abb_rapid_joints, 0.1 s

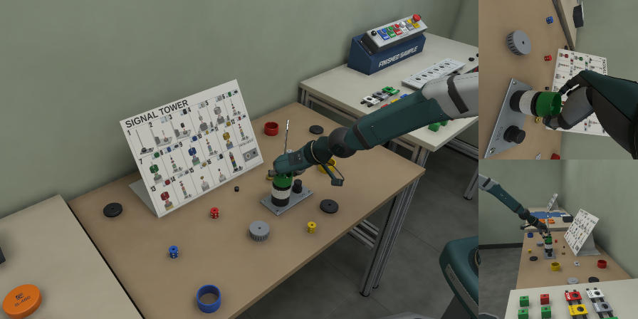R joints 44 17 118 -4 -49, 455 -409 118, -7 -57 -82, 99 -12 0, 33, tips 16 14 124, 16 79 125, 7 45 63. Torso joints 480. Base. Camera 769 405 827, -17 -78 -61, -98 22 1
MoveAbsJ [44.4,16.6,117.6,-3.5,-49.4], vmax, fine, tool0;
g_MoveTo 32.7;
Set_thumb [16.4,14.5,124.2];
Set_index [15.6,79.1,125.4];
Set_middle [6.6,45.1,62.9];
Set_torso [480.0];
Set_base [0.0,0.0,0.0];

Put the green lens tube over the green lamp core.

MoveAbsJ [44.5,16.9,117.3,-3.4,-49.4], vmax, fine, tool0;
g_MoveTo 17.6;
Set_thumb [17.4,29.5,122.1];
Set_index [17.0,64.2,123.4];
Set_middle [6.6,45.2,62.9];
